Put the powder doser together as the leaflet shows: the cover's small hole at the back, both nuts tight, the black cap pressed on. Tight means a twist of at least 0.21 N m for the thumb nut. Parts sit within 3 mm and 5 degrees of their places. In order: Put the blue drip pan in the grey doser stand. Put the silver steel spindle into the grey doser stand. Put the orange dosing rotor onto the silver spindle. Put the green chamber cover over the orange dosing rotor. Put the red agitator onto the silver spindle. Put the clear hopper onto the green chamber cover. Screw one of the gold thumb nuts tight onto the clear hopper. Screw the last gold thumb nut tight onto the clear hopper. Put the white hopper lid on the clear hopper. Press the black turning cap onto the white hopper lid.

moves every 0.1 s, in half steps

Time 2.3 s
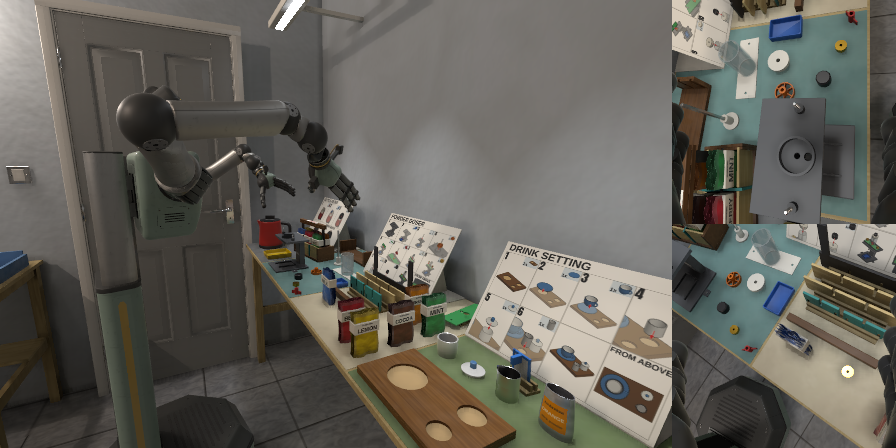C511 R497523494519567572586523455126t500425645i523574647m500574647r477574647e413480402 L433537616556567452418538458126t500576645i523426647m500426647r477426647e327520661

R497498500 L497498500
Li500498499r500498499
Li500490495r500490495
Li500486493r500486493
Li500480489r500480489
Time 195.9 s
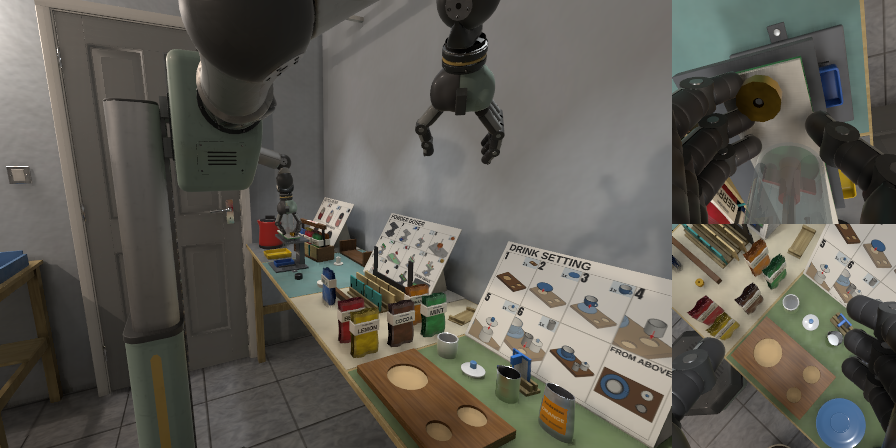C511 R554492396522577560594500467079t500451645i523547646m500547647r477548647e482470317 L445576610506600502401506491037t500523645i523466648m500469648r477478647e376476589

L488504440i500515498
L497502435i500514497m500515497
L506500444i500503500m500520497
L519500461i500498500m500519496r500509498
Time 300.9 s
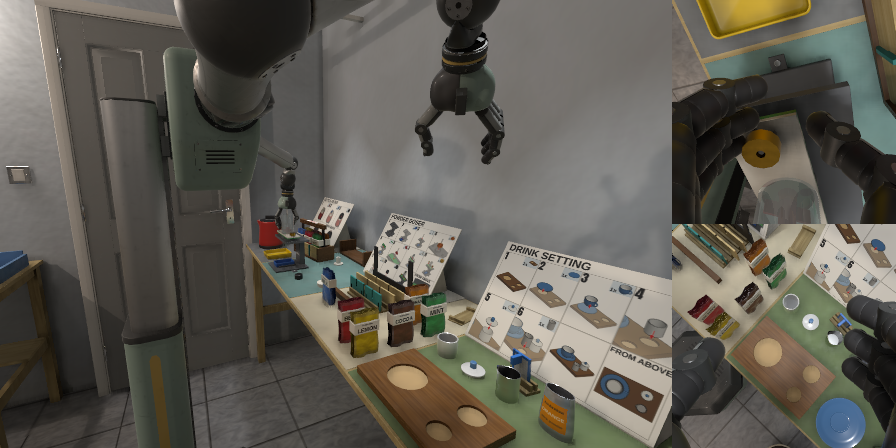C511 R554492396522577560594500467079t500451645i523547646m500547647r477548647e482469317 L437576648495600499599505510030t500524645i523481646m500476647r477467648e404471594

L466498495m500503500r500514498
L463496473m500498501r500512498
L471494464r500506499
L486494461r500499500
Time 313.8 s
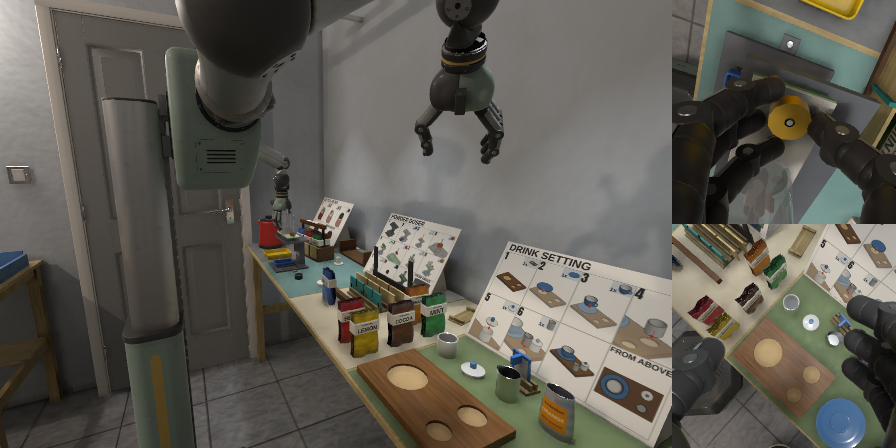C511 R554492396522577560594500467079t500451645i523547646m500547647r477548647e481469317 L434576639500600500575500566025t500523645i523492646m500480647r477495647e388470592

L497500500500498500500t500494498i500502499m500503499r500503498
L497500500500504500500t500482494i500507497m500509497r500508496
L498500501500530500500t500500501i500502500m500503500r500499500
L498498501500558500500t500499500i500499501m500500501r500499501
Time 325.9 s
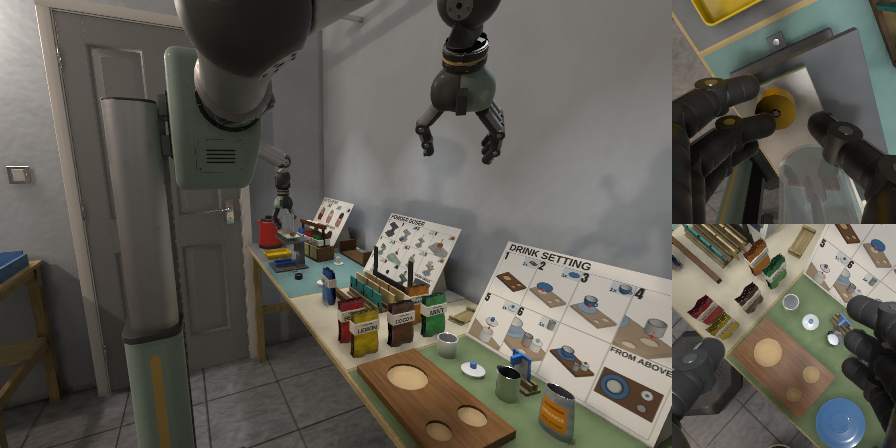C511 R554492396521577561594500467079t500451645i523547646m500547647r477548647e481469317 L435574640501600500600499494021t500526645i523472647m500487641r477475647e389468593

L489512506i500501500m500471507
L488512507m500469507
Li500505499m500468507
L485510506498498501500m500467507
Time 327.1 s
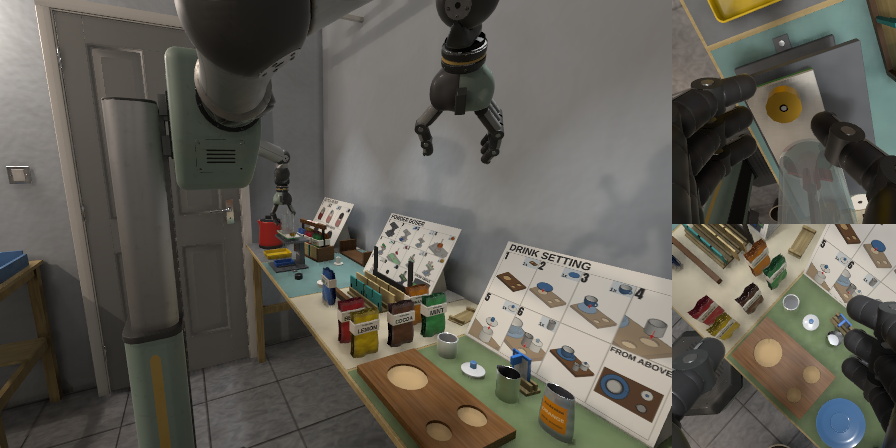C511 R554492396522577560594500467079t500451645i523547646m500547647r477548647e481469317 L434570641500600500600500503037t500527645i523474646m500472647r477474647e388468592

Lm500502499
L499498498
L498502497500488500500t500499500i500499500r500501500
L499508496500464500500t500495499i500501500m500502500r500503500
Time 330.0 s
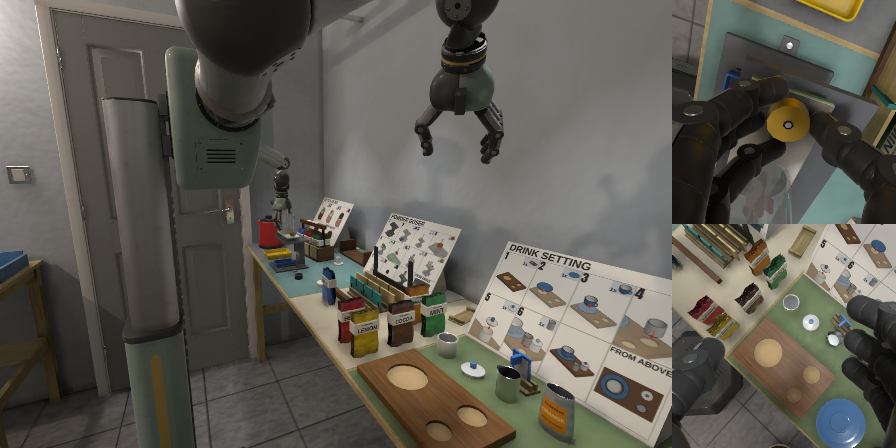C511 R554492396522577560594500467079t500451645i523547646m500547647r477548647e481469317 L434576640500600500576500565027t500525645i523494647m500480647r477496647e388470592

L498500501500520500500t500477491i500510494m500513496r500512494
L498498501500538500500t500470486i500513493m500516494r500515492
L496498498500546500500m500516494
L493498498500544500500t500477489i500506497m500519493r500507497
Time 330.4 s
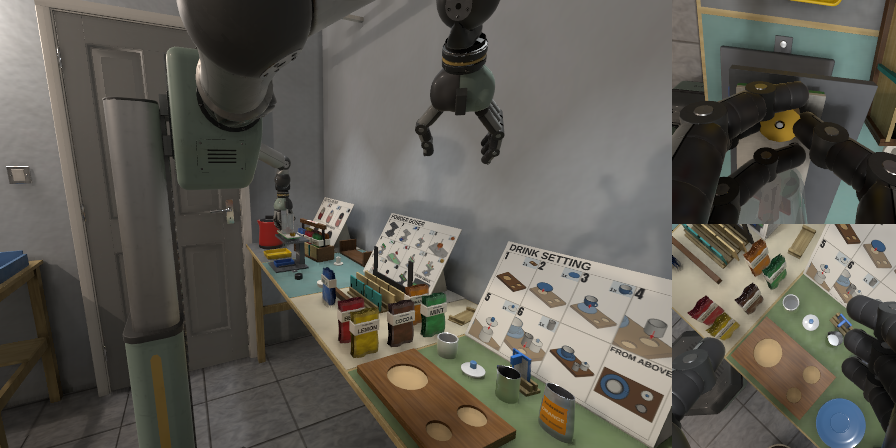C511 R554492396521577560594500467079t500451645i523547646m500547647r477548647e481469317 L435577641500600500589500546016t500515642i523505641m500481646r477509640e389470593

L490498497501528502500t500479489i500503499
Lt500480490i500502500m500519494
L489498498500502500500m500520493
Lt500480490r500501500
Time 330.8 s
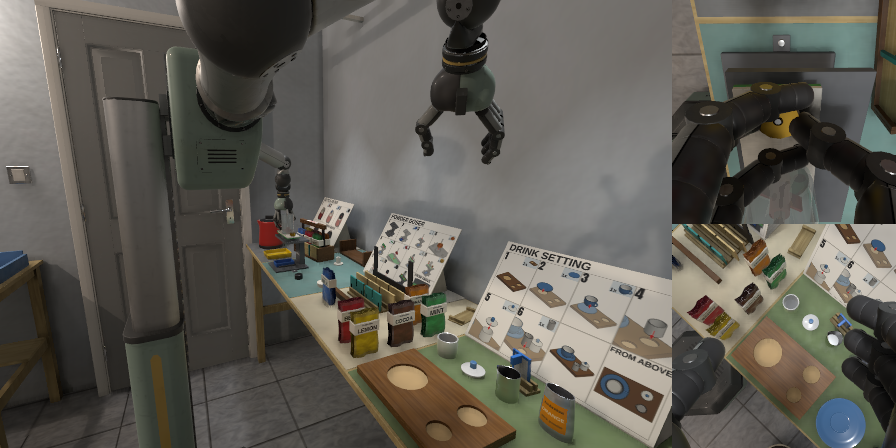C511 R554492396522577560594500467079t500451645i523547646m500547647r477548647e481469317 L435576640500600500594500535015t500513642i523508640m500480647r477512639e389470593

Lt500484493i500501500m500515495
Lt500494498m500506499
Lt500500499i500499500m500501500r500499500
Li500498500m500500499r500498500
Lt500498498i500497500m500500499
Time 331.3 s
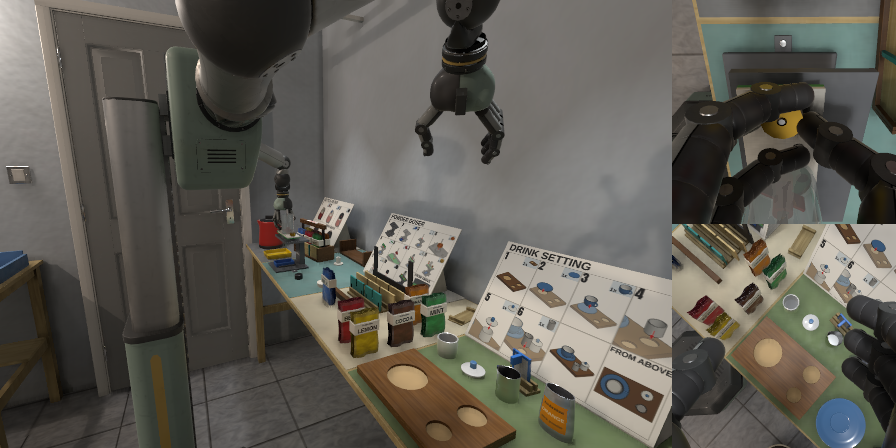C511 R554492396522577560594500467079t500451645i523547646m500547647r477548647e481469317 L434576640500600500594500535022t500518643i523508640m500479647r477512639e389470592

L491500502t500497498m500499499r500498500
Lt500498499i500496501m500497500r500496501
Lt500504500i500488503m500494499r500487503
Lt500511501i500478505m500491499r500482504
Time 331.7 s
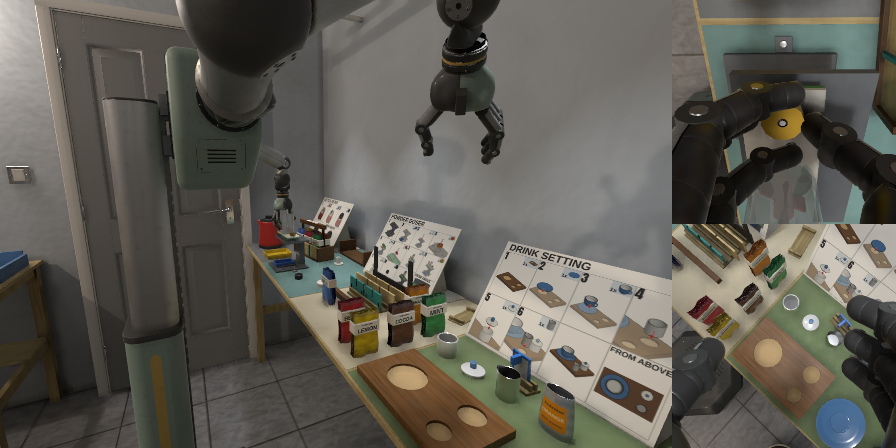C511 R554492396521577560594500467079t500451645i523547646m500547647r477548647e481469317 L434576640500600500594500535027t500520643i523503641m500476647r477507640e389470592

Lt500517501i500472505m500490500r500471506
Lt500517502i500478504m500494501r500478505
Lt500509501i500486502m500498500r500480503
Lt500501501i500493501m500502500r500488502
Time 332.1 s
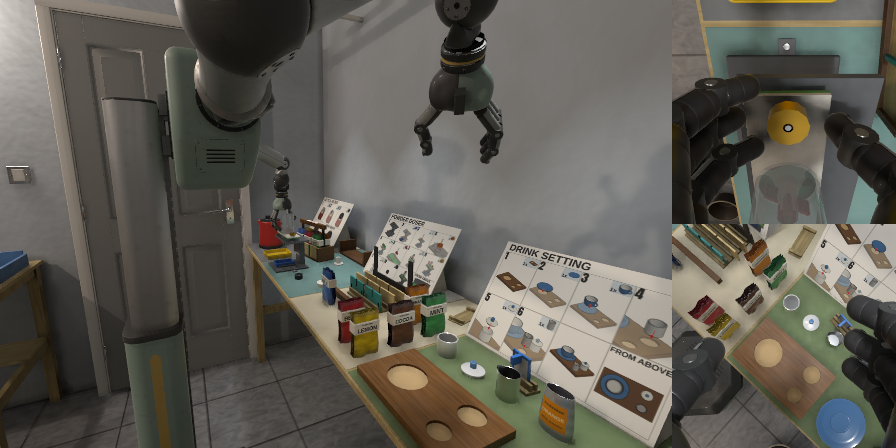C511 R553492396522577560594500467079t500451645i523547646m500547647r477548647e481469317 L433576641500600500594500535051t500537645i523475646m500468647r477478646e389470592

Lt500496501r500492501
Lt500495500i500498500m500503500
Lt500496500m500503500
Lt500496500
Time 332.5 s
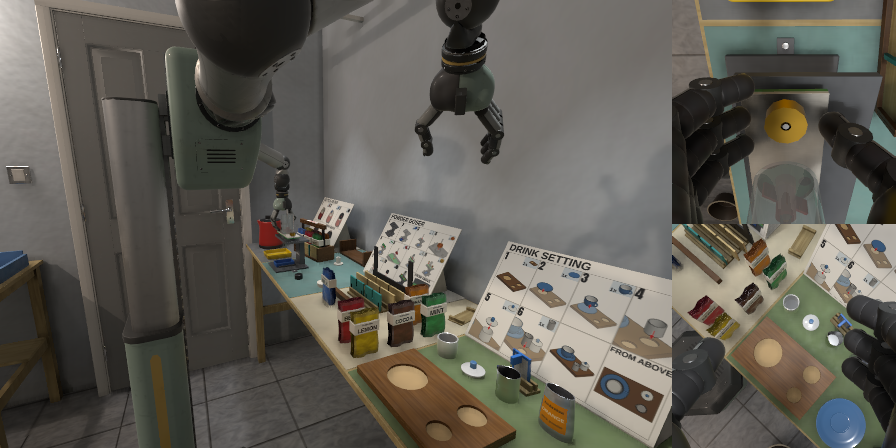C511 R554492396522577560594500467079t500451645i523547646m500547647r477548647e481469317 L434576641500600500594500535044t500532645i523473646m500471647r477472647e389470592

hold
hold
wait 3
L499492498
L497472500
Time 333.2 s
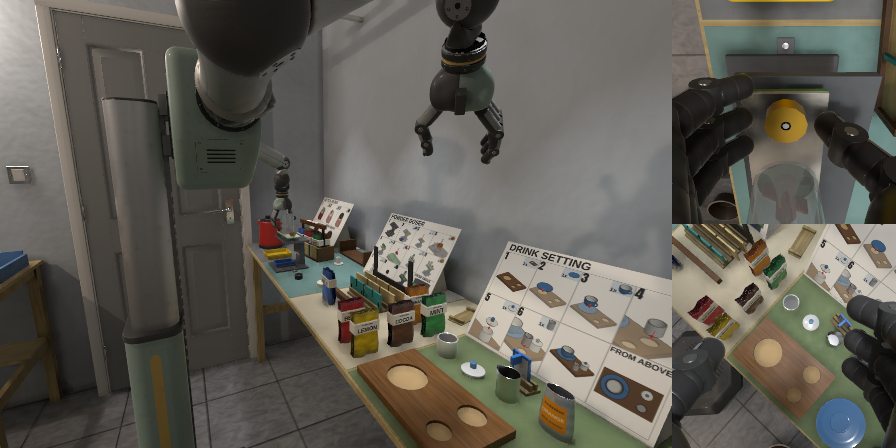C511 R554492396522577560594500467079t500451645i523547646m500547647r477548647e481469317 L434576641500600500594500535040t500530645i523472646m500471647r477472647e389470592

L497448502
L494424509
L492414513
L495442506
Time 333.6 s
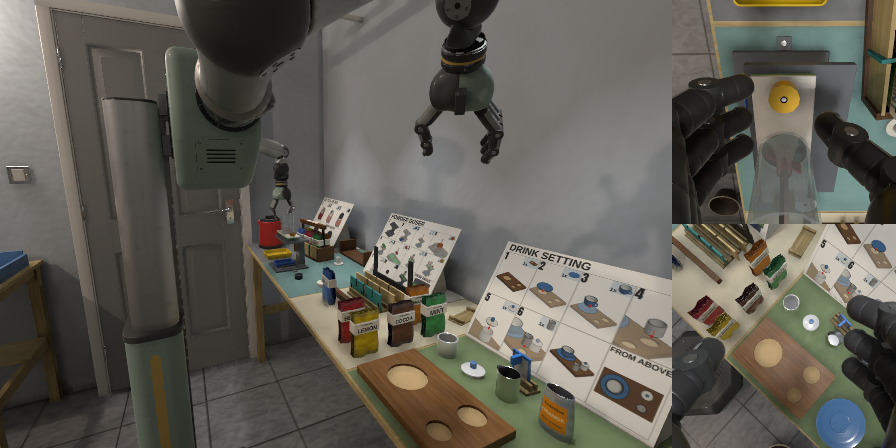C511 R554492396522577560594500467079t500451645i523547646m500547647r477548647e481469317 L433561643501600500594499535040t500530645i523472646m500472647r477472647e385467592

hold
hold
hold
hold
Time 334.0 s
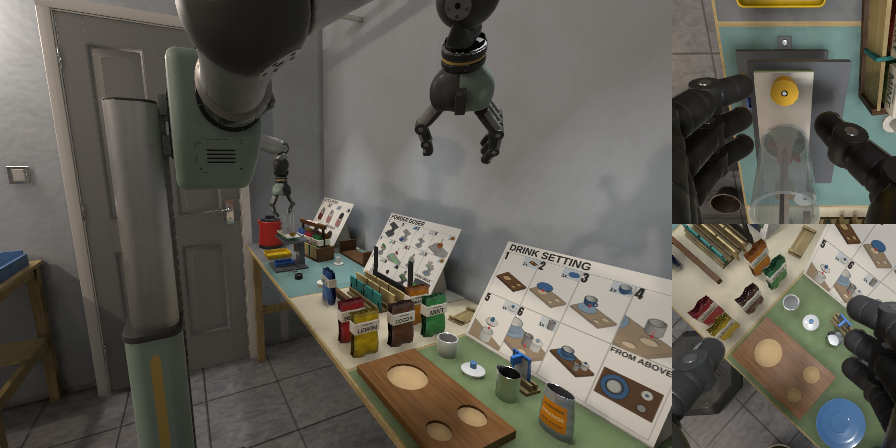C511 R554492396522577560594500467079t500451645i523547646m500547647r477548647e481469317 L433559643500600500594500535040t500530645i523472646m500472647r477472647e385467592

hold
Lt500502501i500496501m500498501r500496501
Lt500513504i500481503m500487503r500483502
Lt500526504i500454499m500471503r500457500
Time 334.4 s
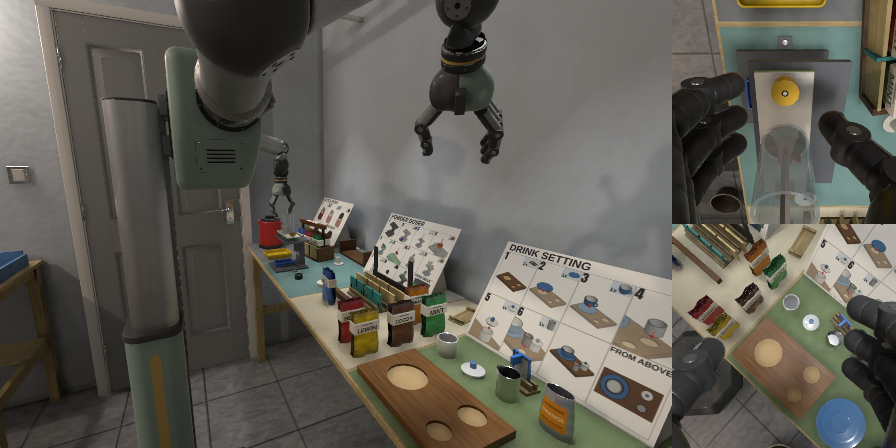C511 R554492396522577560594500467079t500451645i523547646m500547647r477548647e481469317 L433559643500600500594500535054t500536648i523461649m500464649r477462649e385467592

Lt500537501i500442490m500462500r500435485
Lt500534497i500452485m500467497r500445481
Li500473487m500481496
Lt500514496i500487491r500487490
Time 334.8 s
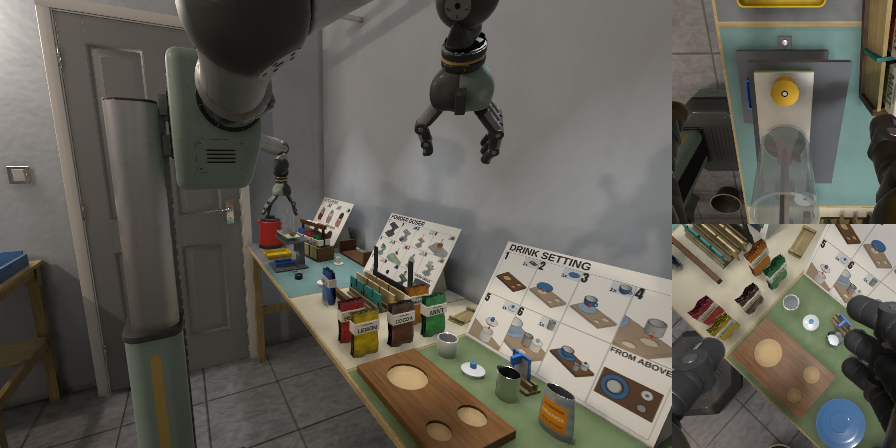C511 R554492396522577560594500467079t500451645i523547646m500547647r477548647e481469317 L433559643500600500594500535125t500571647i523406636m500428647r477401632e385467592

Li500490492
Lt500504498i500492494
L501492492509502498500t500498499m500503500
L506480481521506495500t500494500m500507500
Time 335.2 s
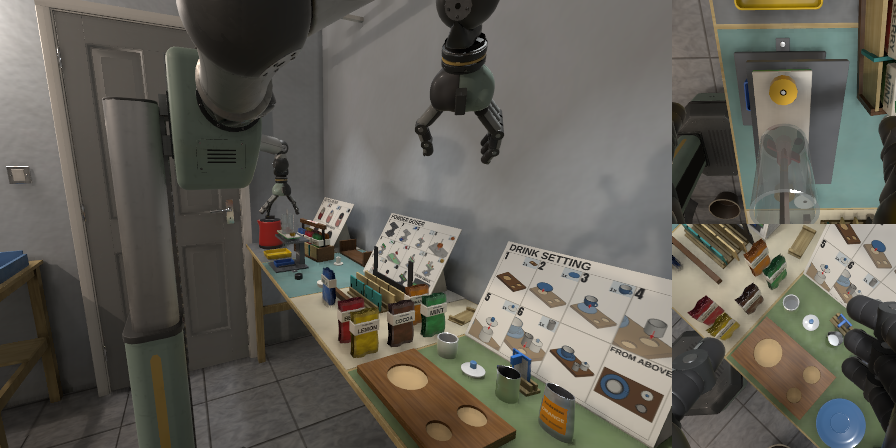C511 R554492396521577560594500467079t500451645i523547646m500547647r477548647e481469317 L433558642501600505594498534126t500573645i523397629m500429647r477398629e383467591

L519458461532514489500t500491500m500509500
L532436436535522487500t500490500m500510500
L544426418535528487500t500490500m500510500e432518468
L552428409532532489500t500492499m500510499e457520475
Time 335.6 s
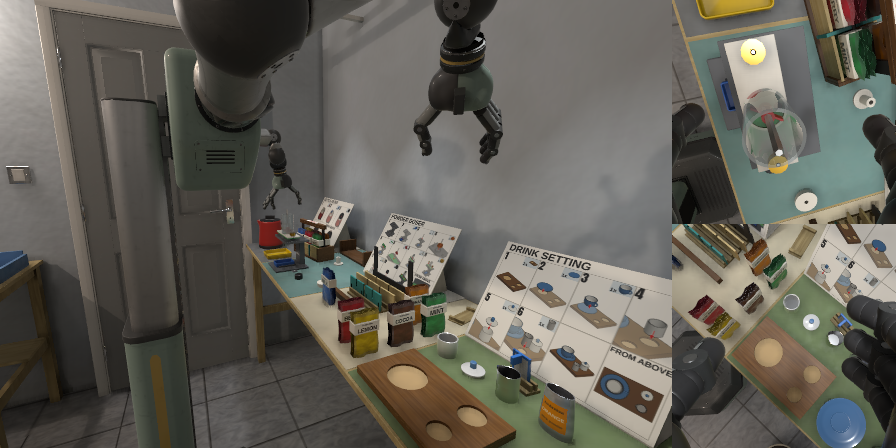C511 R553492396522577560594500467079t500451645i523547646m500547647r477548647e481469317 L441545628513595529597482515103t500562646i523397629m500441647r477398629e366469585

L558444407524534492500t500494499m500511499
L564472401521538495500t500494500m500511500
L561506398518538497500t500493500m500505500
L559534402516534498500t500492500m500506500
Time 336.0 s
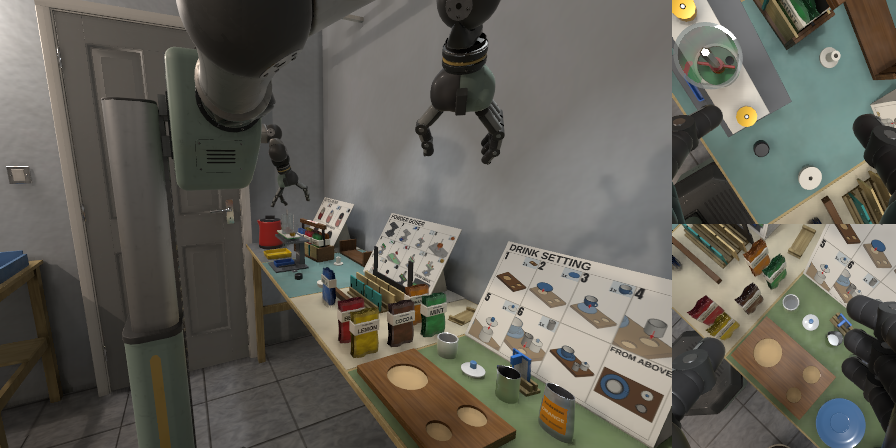C511 R554492396521577560594500467079t500451645i523547646m500547647r477548647e482469317 L454540610524589538597479488087t500556645i523397629m500452646r477398629e364470584

L556556404514532499500t500491500m500504500
L552570412513530500500t500498500m500504500
L549580419508528501500t500491500i500502502m500519498r500503503
L545588422508526504500t500501499i500501500m500501500r500499500e594502530
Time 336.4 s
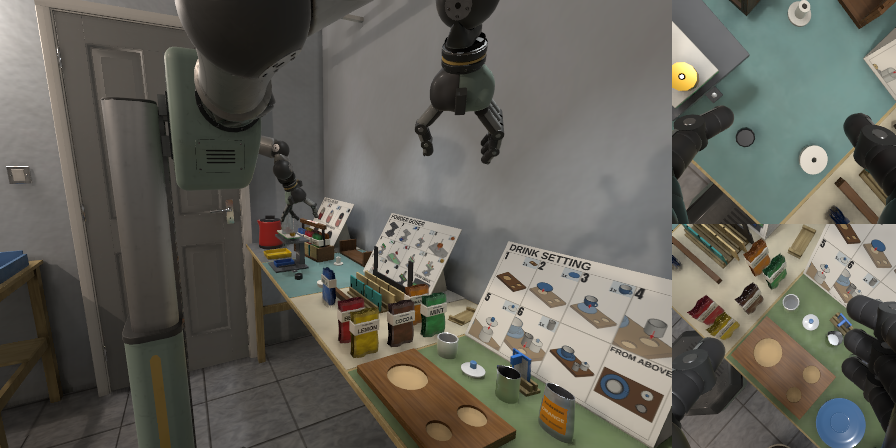C511 R554492396522577560594500467079t500451645i523547646m500547647r477548647e482469317 L466555590532586540592482464073t500550645i523397629m500459646r477398630e378468590

L541590428508524504500t500498499e607506523
L542590432508524504500t500498500i500498498m500492501r500499499e613518516
L542594432509522506500i500498498m500496500e616546506
L539596432510522507500t500498500e616560496
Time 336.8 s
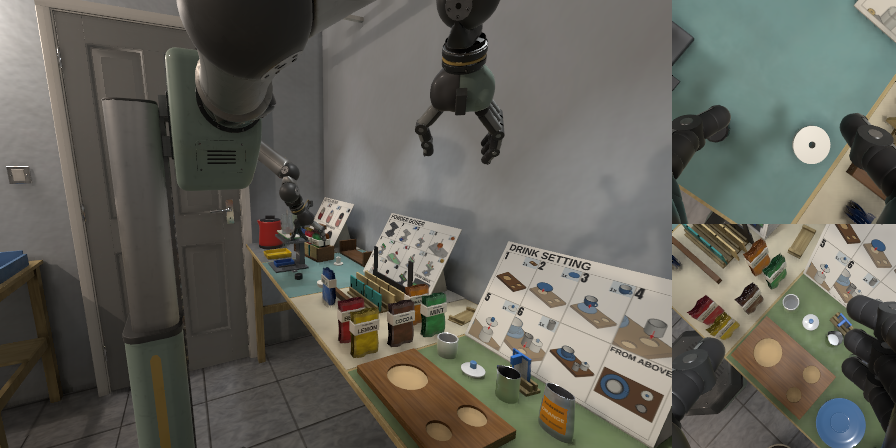C511 R554492396521577560594500467079t500451645i523547646m500547647r477548647e482469317 L476575575535584541585490448073t500547645i523401632m500457647r477399630e404473594

L538600430509522508500i500496496e623560484
L539598434507520510500i500496496r500498498
L536588444507518510500
L527570455506514508500
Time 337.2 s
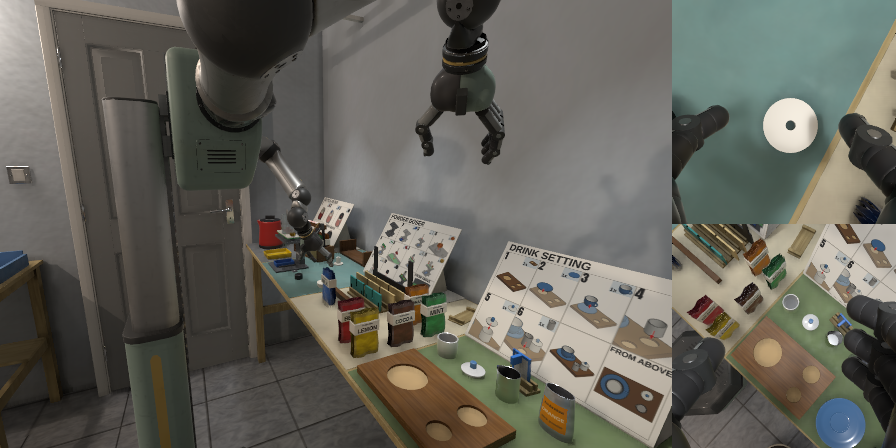C511 R554492396521577560594500467079t500451645i523547646m500547647r477548647e481469317 L486598560535584541576500435073t500546645i523401633m500456646r477399631e429487588

L514544472502510506500
L503518488
hold
L497498500500500500500
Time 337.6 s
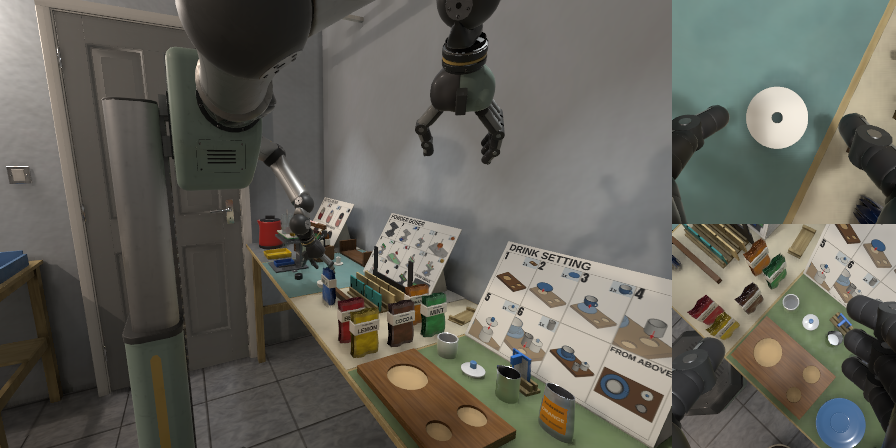C511 R554492396522577560594500467079t500451645i523547646m500547647r477548647e481469317 L487602557534585540574502432073t500546645i523401633m500456646r477399631e435491585

L498498501
hold
hold
hold
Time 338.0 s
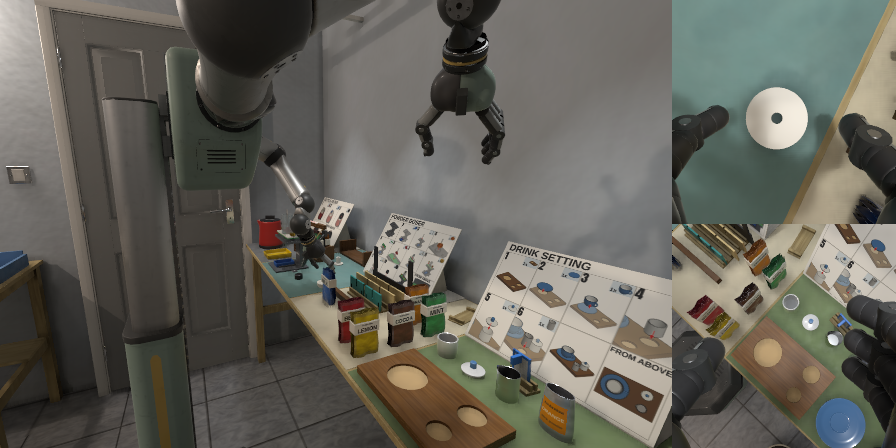C511 R554492396521577560594500467079t500451645i523547646m500547647r477548647e481469317 L487602557534585540574503432073t500546645i523401633m500456646r477399631e435491584

L498500504
hold
hold
hold
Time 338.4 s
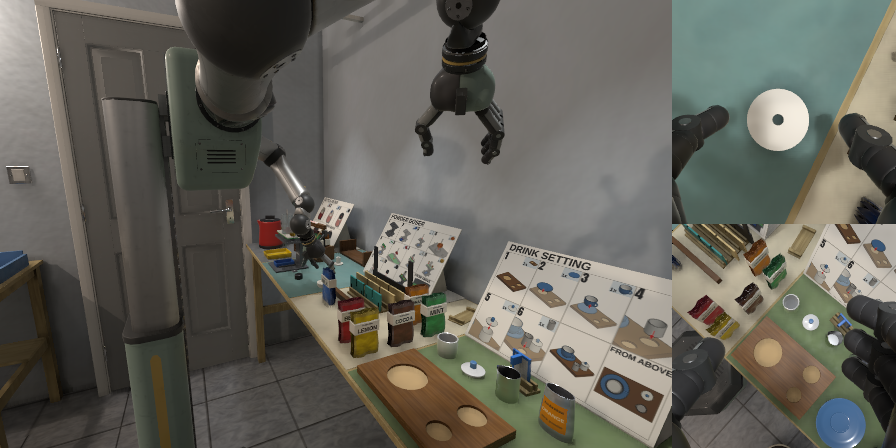C511 R554492396521577560594500467079t500451645i523547646m500547647r477548647e481469317 L487603558534585540574502432073t500546645i523401633m500456646r477399631e435491585

L497510502
L495524504
L495536504e500520493
L495542504e492528493
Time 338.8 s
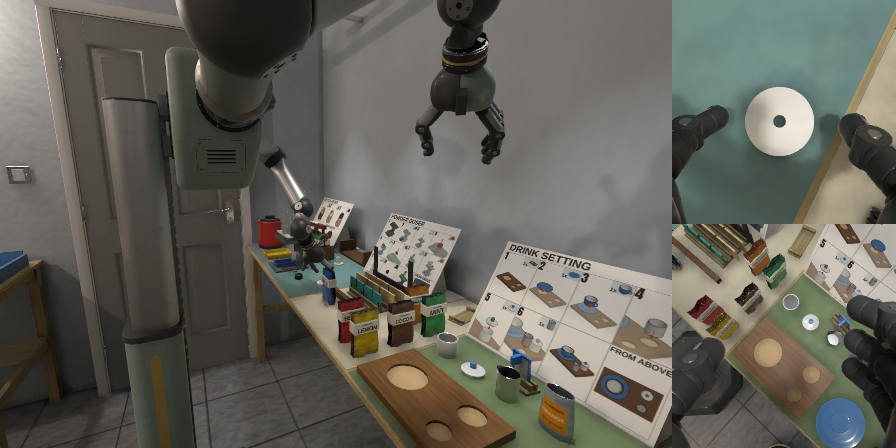C511 R554492396521577560594500467079t500451645i523547646m500547647r477548647e481469317 L487609558534585541574503432073t500546645i523401633m500456646r477399631e435493584

L492540503e497524492
L496532501e506516491
L497526500e504514492
L497522500e500516493
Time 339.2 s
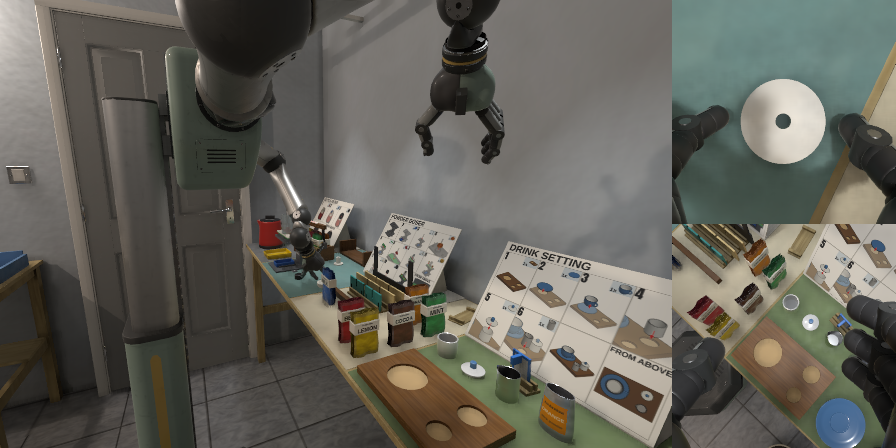C511 R554492396522577560594500467079t500451645i523547646m500547647r477548647e481469317 L486616559534585540574503432073t500546645i523401633m500456646r477399631e435498582

L498514501e501512494
Le498502501
hold
hold
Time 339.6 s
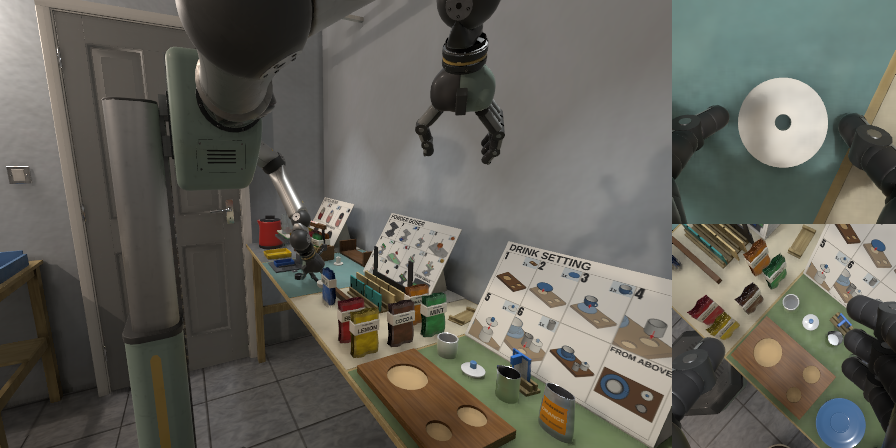C511 R554492396521577560594500467079t500451645i523547646m500547647r477548647e481469317 L486617559534585540574502432073t500546645i523401633m500456646r477399631e435499582

Lt500498500m500502500r500498498
L497500500t500495500m500505500
Lt500491500m500509500
Lt500489500m500511500r500498498
L498500501t500499500m500502500
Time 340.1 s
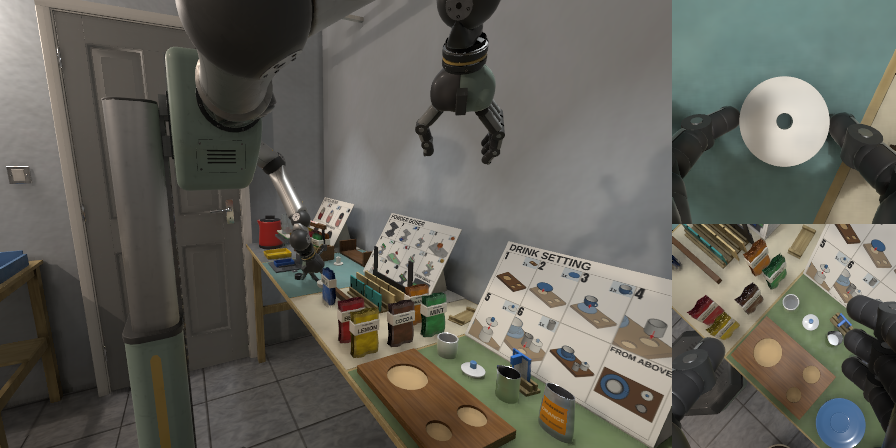C511 R554492396521577560594500467079t500451645i523547646m500547647r477548647e481469317 L486617559534585540574502432056t500538645i523401633m500465646r477400631e435499581

Lt500495499i500498498m500507499r500499499
Lt500493499i500501501m500512498r500503502
Lt500492499i500504503r500506505
Lt500491499i500505504m500512498r500506505
Li500506504r500505503
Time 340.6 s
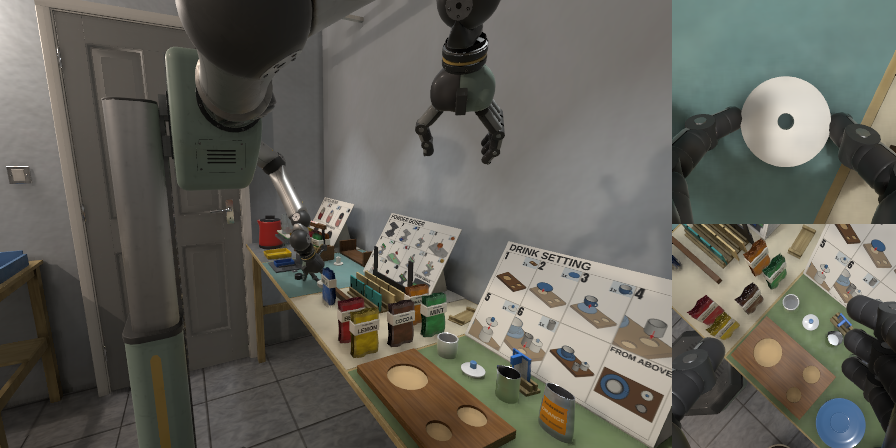C511 R554492396521577560594500467079t500451645i523547646m500547647r477548647e481469317 L486617559534585540574502432053t500537645i523405636m500466646r477406637e435499581

Li500506504r500504503
Lr500503502
Li500506503r500505503
Li500505503r500502501
Li500506503r500502501
Li500506503r500503502
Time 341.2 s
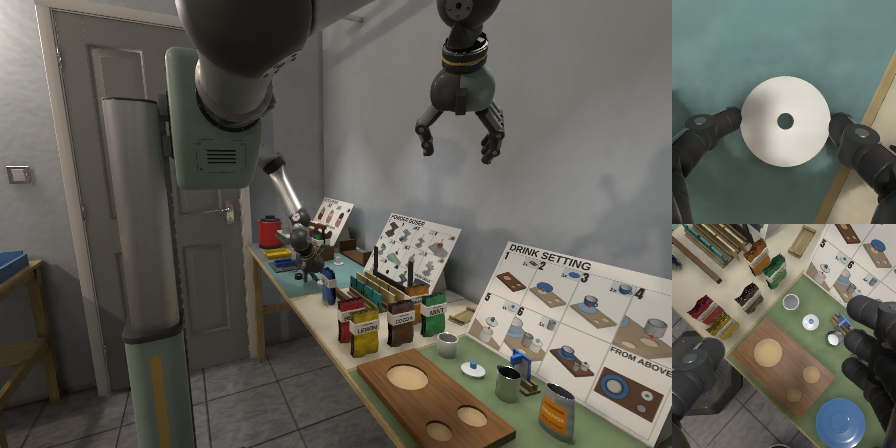C511 R554492396521577560594500467079t500451645i523547646m500547647r477548647e481469317 L486617559534585540574503432053t500537645i523416643m500466646r477412641e435499581

hold
Lt500490498i500504502m500514497
Lt500484497i500502501m500522495r500501500
L497496500m500523494
L497482500t500484497i500501500m500524494r500502501
L498462501t500484497i500502500r500504502
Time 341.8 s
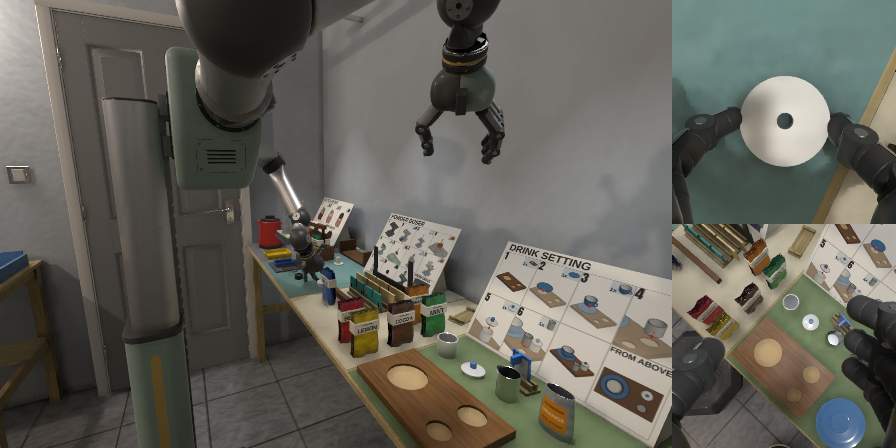C511 R554492396521577560594500467079t500451645i523547646m500547647r477548647e481469317 L486616559534585541574503432052t500536645i523421645m500467646r477414641e434499582

L498436501r500505503
L498422501
L498444501
hold
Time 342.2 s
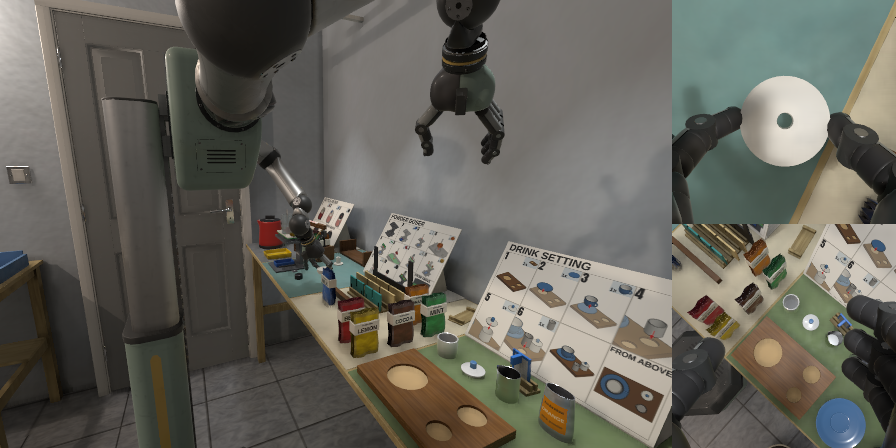C511 R554492396522577560594500467079t500451645i523547646m500547647r477548647e481469317 L486602559534585540574502432052t500536645i523423645m500467646r477419644e429493586

hold
hold
hold
hold
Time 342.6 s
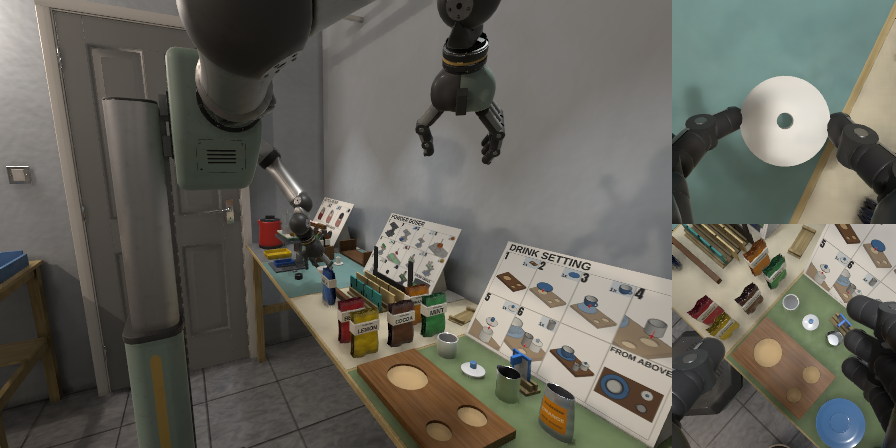C511 R554492396521577560594500467079t500451645i523547646m500547647r477548647e481469317 L486602559534585540574502432052t500536645i523423645m500467646r477419644e429493586

hold
L496500498
hold
hold
hold
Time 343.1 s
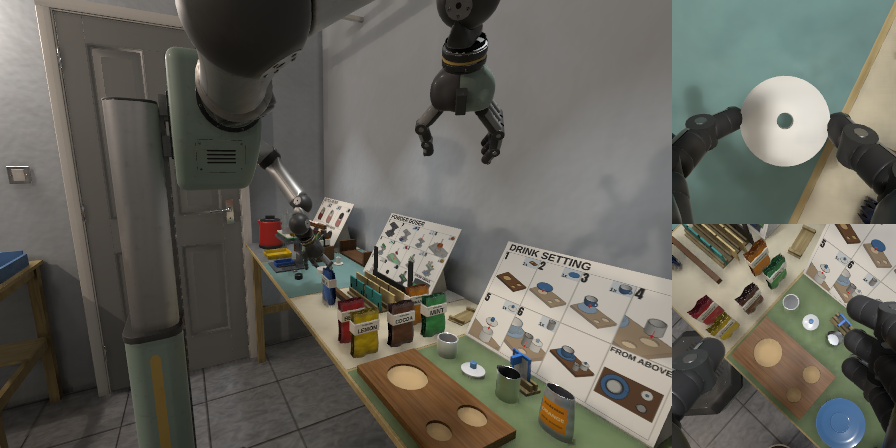C511 R554492396522577560594500467079t500451645i523547646m500547647r477548647e481469317 L486603558534585540574502432052t500536645i523423645m500467646r477419644e429494586

L491478514
L483454530500496500500
L475430551500494500500
L469412563500492500500
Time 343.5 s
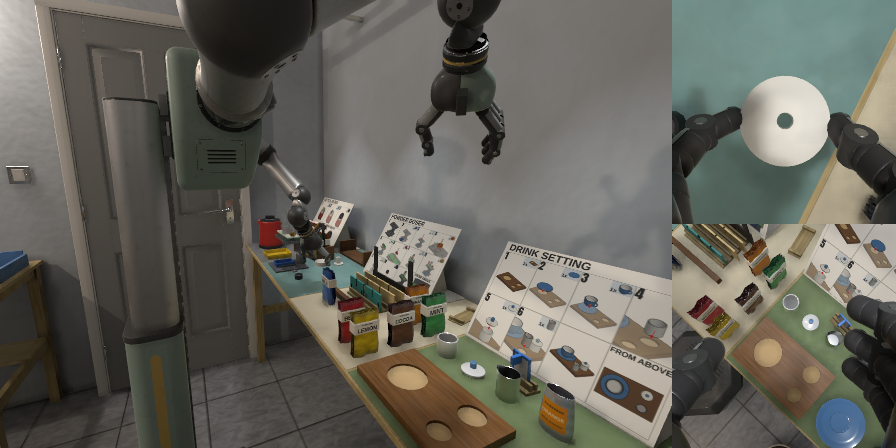C511 R554492396521577560594500467079t500451645i523547646m500547647r477548647e481469317 L483594564533585541575503434052t500536645i523423645m500467646r477419644e422488589

L467404569500492500500
L464406569500492500500
L465406571500492500500
L465406571503492500500
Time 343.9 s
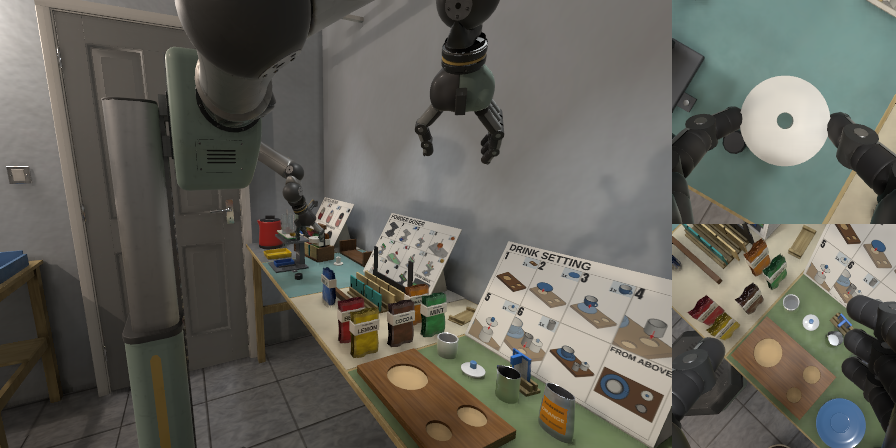C511 R554492396521577560594500467079t500451645i523547646m500547647r477548647e481469317 L476573579531585543579502438052t500536645i523423645m500467646r477419644e402476593

L467408569503490500500
L466408572500490500500
L463410575500490500500
L461414578501490502500
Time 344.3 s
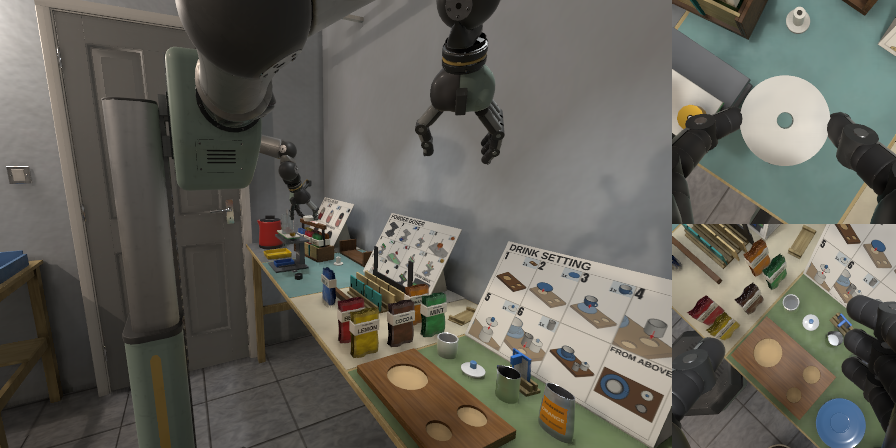C511 R554492396521577560594500467079t500451645i523547646m500547647r477548647e481469317 L469553595528585545583502444052t500536645i523423645m500467646r477419644e384469591

L457422584501490502500
L457434589501490502500
L452456597500488500500
L448478605500488500500
